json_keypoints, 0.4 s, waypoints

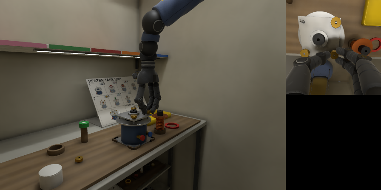R 834 -240 157, 0 0 -100, -1 -100 0, 13, tips 0 -19 176, 15 17 177, -15 16 178. Base. Camera 369 310 344, 66 -73 -17, -74 -67 1
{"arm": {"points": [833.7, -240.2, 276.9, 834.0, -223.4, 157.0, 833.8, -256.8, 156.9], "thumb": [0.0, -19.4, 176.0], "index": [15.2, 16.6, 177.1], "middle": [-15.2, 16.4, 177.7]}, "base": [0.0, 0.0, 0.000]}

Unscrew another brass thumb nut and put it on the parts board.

{"arm": {"points": [830.6, -240.9, 277.4, 824.8, -233.5, 157.4, 837.8, -248.7, 157.5], "thumb": [0.0, -8.5, 171.9], "index": [15.2, 9.9, 174.6], "middle": [-15.2, 8.1, 174.9]}}
